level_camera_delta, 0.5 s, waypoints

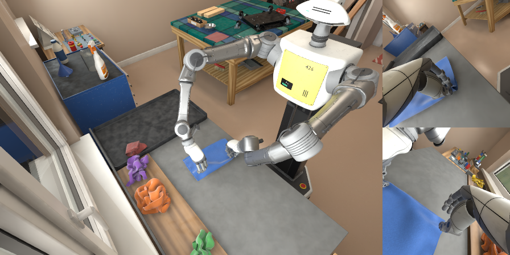R -23 980 671, 0 100 0, 56 0 -83, 31, tips 15 27 134, 25 74 136, 6 74 135, -11 75 132. L 176 1043 781, 0 100 0, 59 0 -81, 0, tips 17 -43 135, 25 -57 135, 7 -56 136, -12 -51 132. Base. Camera 1061, -5 72 70, 100 7 0

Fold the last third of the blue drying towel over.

R500500500500500500501t500500500i500500500m500500500r500500500 L500488500500500500500t503476490i498511495m499507497r500500500 B500500500
